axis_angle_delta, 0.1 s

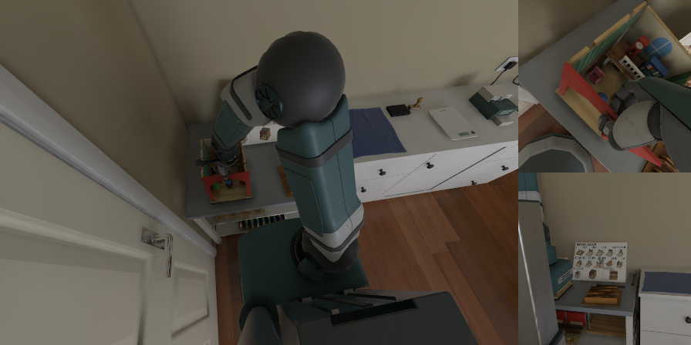R 356 221 976, -53 0 -85, 85 9 -52, 1, tips 21 63 112, 23 78 99, 4 80 105. Base. Head -10 61. Camera 5 162 1652, 48 -8 -87, -17 -99 0

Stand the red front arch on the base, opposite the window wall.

position: 0.0 0.0 0.0; rotation: 0.67 -0.68 -0.31 0.3; gripper: 0.0; thumb: 0.2 1.0 -0.8; index: 0.0 -0.2 0.0; middle: 0.0 -0.1 0.0
base: 0.0 0.0 0.0
head: 0.1 0.0
